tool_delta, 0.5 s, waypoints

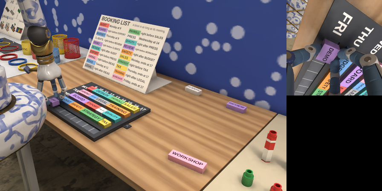R -333 470 932, 8 100 5, 68 -10 72, 25, tips 0 -33 147, 11 8 147, -11 8 147. Base. Camera 514, 0 44 90, 100 -1 0

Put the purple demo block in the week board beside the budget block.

R502501505500501500485t500509497i499494498m502494498
